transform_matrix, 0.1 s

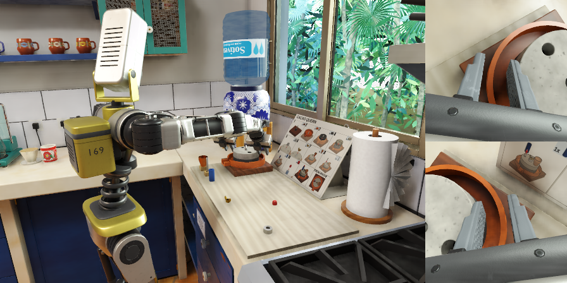R 706 -30 106, 58 28 -77, 44 -90 1, 29. L 623 126 106, 57 31 -76, 46 -89 -1, 28. Base. Camera -255 -961 531, 56 79 -27, 81 -59 -4
right matrix: 0.686 0.443 0.578 0.706 0.345 -0.896 0.278 -0.030 0.641 0.009 -0.768 0.106; gripper: 0.029
left matrix: 0.681 0.465 0.566 0.623 0.347 -0.885 0.310 0.126 0.645 -0.014 -0.764 0.106; gripper: 0.028
base: 0.000 0.000 0.000

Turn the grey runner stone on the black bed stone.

right matrix: 0.677 0.467 0.568 0.705 0.351 -0.884 0.308 -0.021 0.646 -0.009 -0.763 0.105; gripper: 0.031
left matrix: 0.675 0.464 0.573 0.622 0.357 -0.886 0.296 0.120 0.645 0.005 -0.764 0.108; gripper: 0.030
